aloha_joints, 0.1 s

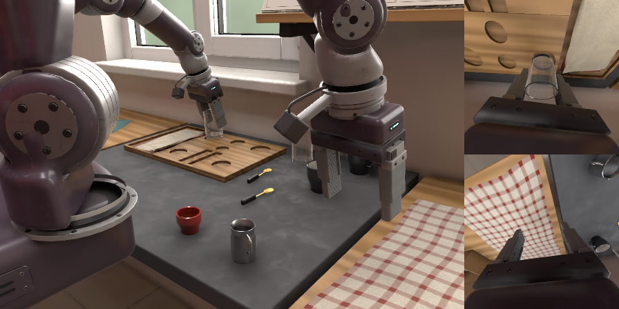R joints 39 -1 30 115 15 27 -46, 337 -378 933, 21 -2 -98, 9 100 0, 75. L joints 5 44 27 54 5 38 -14, 643 225 865, 31 -3 -95, 9 100 0, 53. Torso joints 646. Base. Camera -95 -594 1161, 66 67 -34, 70 -71 -4
[0.083, 0.767, 0.470, 0.935, 0.088, 0.658, -0.237, 0.56, 0.679, -0.013, 0.521, 1.999, 0.255, 0.468, -0.803, 0.79, 0.646, 0.000, 0.000, 0.000]

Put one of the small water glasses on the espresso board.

[0.082, 0.773, 0.473, 0.934, 0.088, 0.651, -0.237, 0.52, 0.679, -0.013, 0.522, 1.999, 0.255, 0.468, -0.803, 0.79, 0.646, 0.000, 0.000, 0.000]
